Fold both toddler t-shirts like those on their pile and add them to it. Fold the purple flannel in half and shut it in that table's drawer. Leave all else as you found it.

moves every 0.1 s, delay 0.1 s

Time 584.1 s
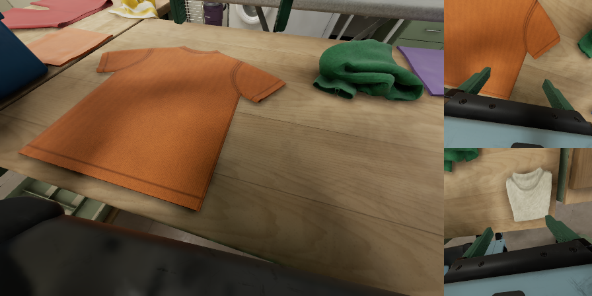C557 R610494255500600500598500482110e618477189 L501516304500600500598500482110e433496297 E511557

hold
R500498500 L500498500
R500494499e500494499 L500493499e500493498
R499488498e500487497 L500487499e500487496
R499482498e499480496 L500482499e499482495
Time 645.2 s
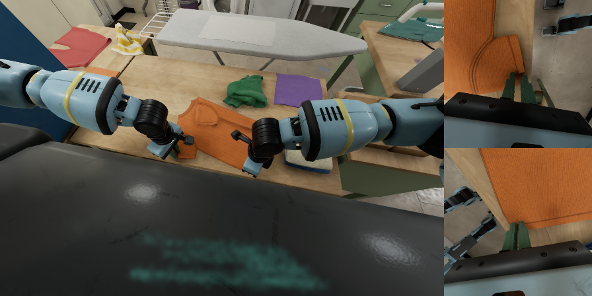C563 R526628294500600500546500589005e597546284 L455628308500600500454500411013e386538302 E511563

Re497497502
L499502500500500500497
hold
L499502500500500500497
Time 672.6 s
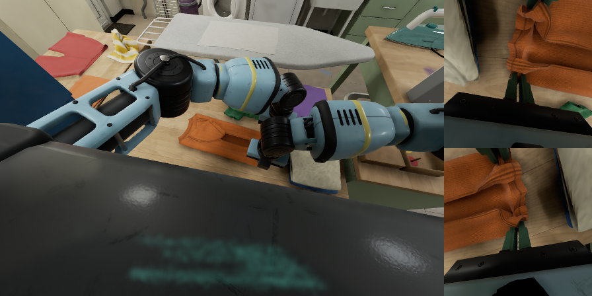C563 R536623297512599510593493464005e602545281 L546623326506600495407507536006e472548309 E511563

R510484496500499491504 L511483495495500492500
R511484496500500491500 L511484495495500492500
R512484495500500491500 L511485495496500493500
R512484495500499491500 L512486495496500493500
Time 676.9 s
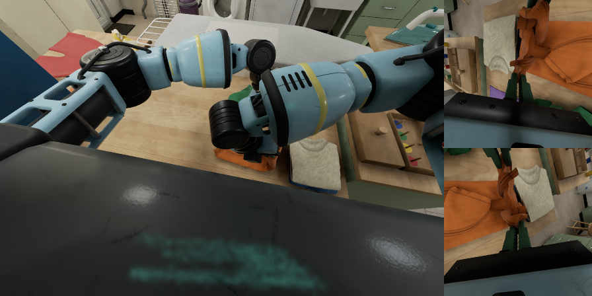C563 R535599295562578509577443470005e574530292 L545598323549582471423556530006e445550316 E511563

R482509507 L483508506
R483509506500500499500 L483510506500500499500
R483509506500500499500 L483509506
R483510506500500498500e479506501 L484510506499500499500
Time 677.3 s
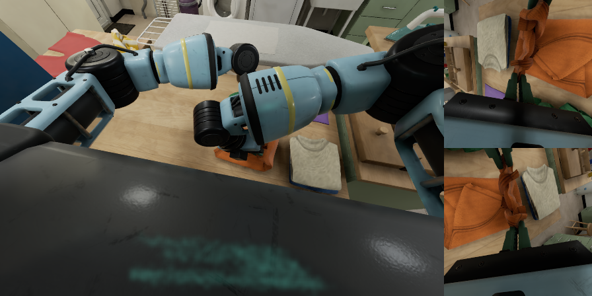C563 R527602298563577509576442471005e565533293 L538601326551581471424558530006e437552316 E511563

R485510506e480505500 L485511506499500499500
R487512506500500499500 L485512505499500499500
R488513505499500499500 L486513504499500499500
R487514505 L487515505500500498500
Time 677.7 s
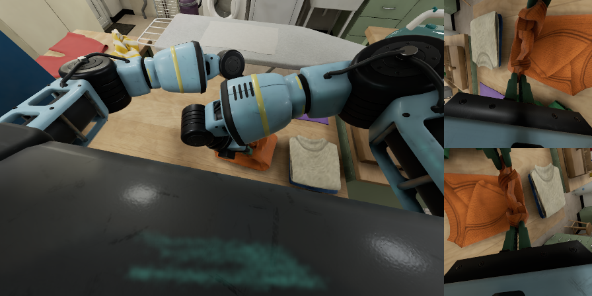C563 R520607300565576508574440471005e557537293 L531607329552580470425559529006e432556316 E511563

R486514505500500499500 L487514506500500498500
R487515505 L487515505
R487516505500499499500 L487516505
R486518506 L488517505
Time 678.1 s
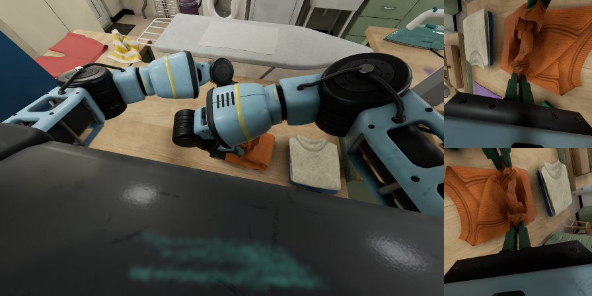C563 R515613302566575507573438471005e550542293 L525613331554579470426561529006e427560314 E511563

R486518505e486520496 L488517505
R488515504e492524496 L489516505
R492511503e495519496 L492512504e496503499
R497505501500500500500
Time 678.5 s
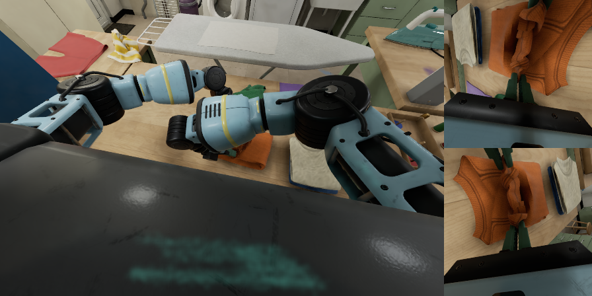C563 R509620304566575508573438472005e544550291 L520620333554579470426561529006e424564312 E511563

L499500500
hold
hold
hold
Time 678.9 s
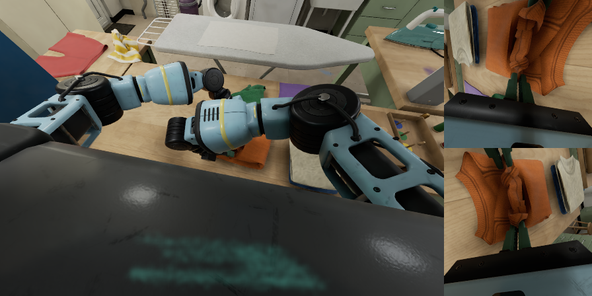C563 R508622305566575508573438472005e543552290 L519621333554579470426561529006e424563312 E511563

R500500501501501504540 L500500500501500503540
R501499501502501509540 L500500499503500507500
R502499501503501512533 L501499499505500511500
R501499500503501513500 L502499499506499513500
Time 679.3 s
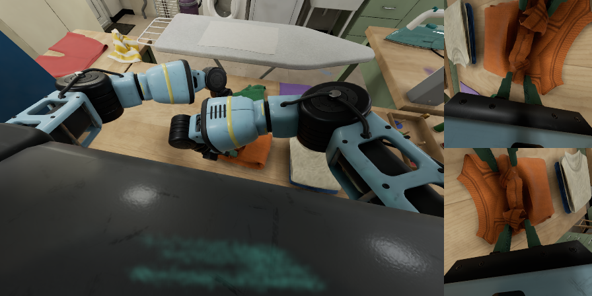C563 R508621305559580509578445470035e547552291 L519621333548583472422555530032e425562313 E511563

R501500501503501514500 L501499499506500514500
R502500502503501515500 L500499498506500514500
R503500501503501515500 L500499499506499514500e520481505
R502499500504501515500 L501500499506500514500
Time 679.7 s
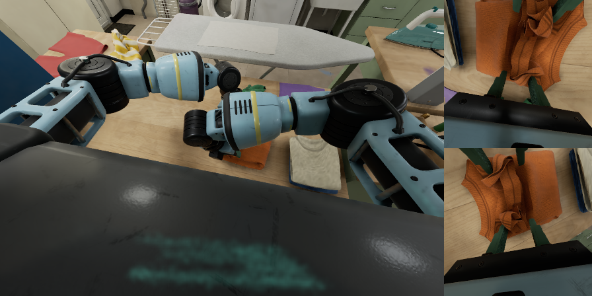C563 R509621305541590512587465466046e559551292 L519621332530594481413535534046e432555316 E511563

R501501499504501515500 L502502499506500514500
R501503499503501514500 L502504499506500513500
R502504499503500513500e528503495 L502504499505500513500
R502505499503500513500e527503494 L502504500505500512500
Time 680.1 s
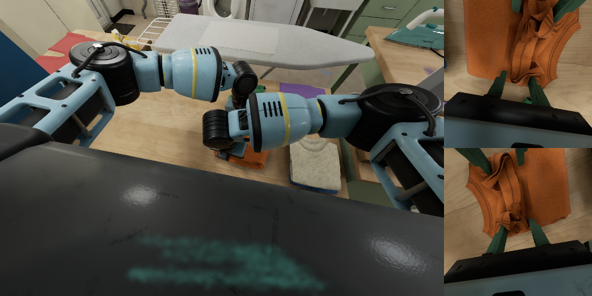C563 R509622305521596516592486464046e572552291 L520622332510599489408513536046e441549317 E511563

R501504500502500510500 L501503500504500509500
R498503501501500506500 L498502501502500506500
R492502503501500503500 L492502503501500503500
R488502504 L488502504
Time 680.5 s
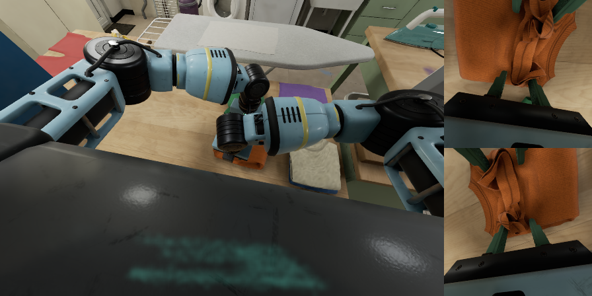C563 R509623305508598519593499464046e580553289 L520623332498600494407500536046e449547316 E511563

R485501506 L485502506
R484501507 L485502506
R486501507 L485501506
R487501505 L486500506
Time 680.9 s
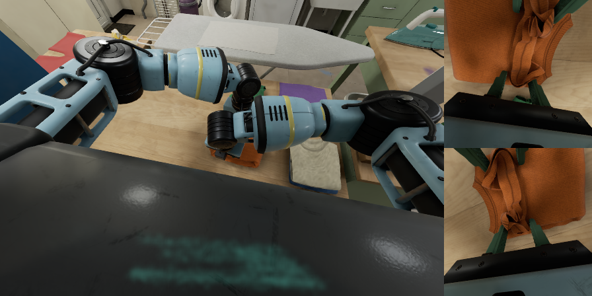C563 R503624308508598520593499464046e575554290 L513624334498600494407500536046e445547316 E511563

R486501505 L486501506e489496501
R485501505501500500500 L486501506
R485500506 L485500506
R486500506501500500500 L485500505
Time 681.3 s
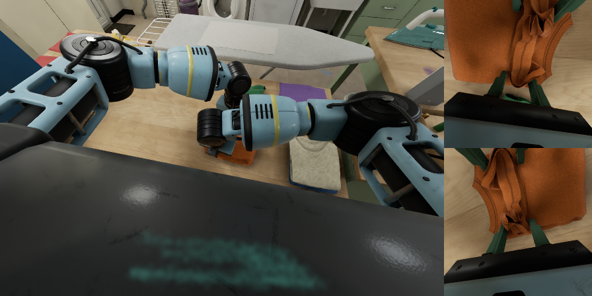C563 R497624310508598520593499464046e568555291 L507624337498600494407500536046e439547317 E511563

R487500505501500500500 L487500505
R489500504502500499500e487497502 L489500505
R491500504 L490500504
R493499504 L492500503
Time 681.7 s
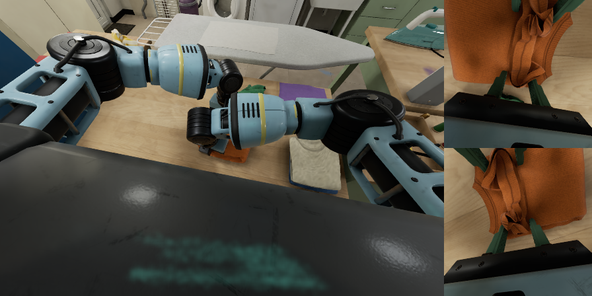C563 R491624312509597522593499464046e562555291 L502624339498600494407500536046e434546317 E511563

R495496503501500500500 L494496503
R495491501502500500500 L495492502
R495487501 L496487502
R496485501501500499500 L496484502
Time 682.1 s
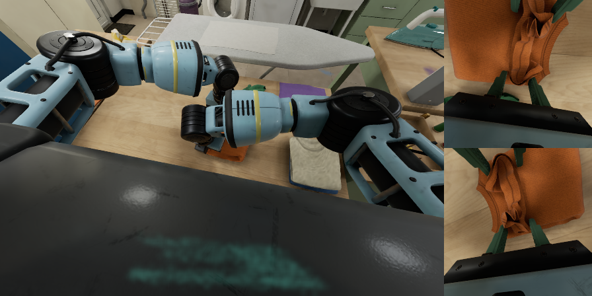C563 R489621313509597524593500464046e559554292 L499621340498600494407500536046e431545317 E511563

R498485501502500499500 L497485501e498488501
R498487501 L498488500e498490500
R499493501 L500492500
hold
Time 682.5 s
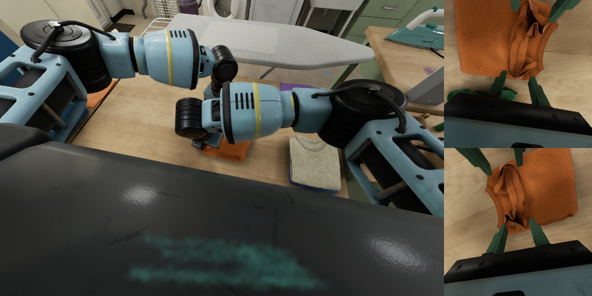C563 R488616314510596526593500464046e558551292 L498616341498600494407500536046e430541317 E511563

hold
hold
L500500500
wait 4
R502496499501494500524 L500495500500495500510
R504492499501488500500 L500490500499489500500
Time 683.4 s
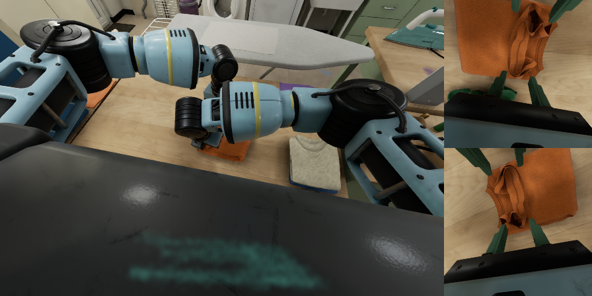C563 R488616314510596525593500464046e558551292 L498616341498600494407500536046e430541317 E511563

R507489500501484499500 L501487500499484500500
R508489500502482499500 L501488500499482501500
R509492500502482500500e519490500 L500491500499482501500
R509496499502482500500e519491500 L500494499499482500500
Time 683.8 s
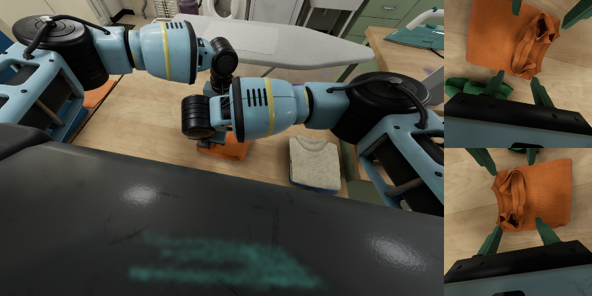C563 R491612314505595530599500485070e564547293 L498611341499600492401500515056e429539317 E511563

R510499499502482501500e521495498 L500497498500483500500
R511500499503483501500e523496497 L501499498500485500500
R513500499504484502500e525496496 L502500497500485500500
R514501499503484502500 L501502496500485500500e498498500
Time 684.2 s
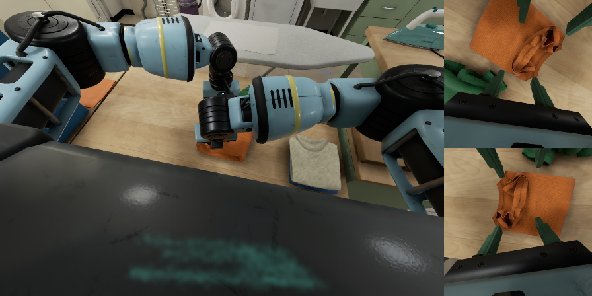C563 R495610313495594533599501512070e573544292 L498609340501600492401500490056e428538317 E512563

R515500500503484501500 L501500496500485500500e498496500
R516501500503484501500 L501499496500485500500
R516502500503484502500 L501501494500485500500
R516500501503483502500 L502499493500485500500
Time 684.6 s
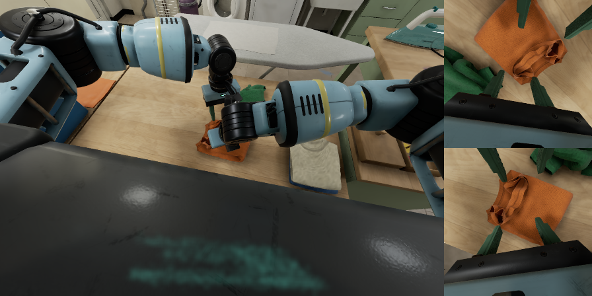C563 R501611313485592535593502536070e585543289 L499609338502600492406500467056e427537317 E511563

R516501500503483502500 L503500492500485500500
R516502500504484502500 L503500492500485500500
R515502500504484502500e523495488 L502501492500485500500
R514502501503484501500 L502500492500486500500
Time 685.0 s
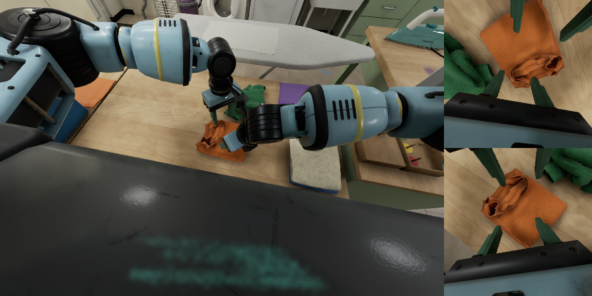C563 R508611313473590535581502558070e597542284 L500609334504600493416500446056e425537317 E511563

R513503501503484501500 L502500491500486500500
R512504501503484502500 L503500491500485500500e500496500
R511503501503484503500 L504501489500484501500e502495500
R510504502503486503500 L505501488501484501500
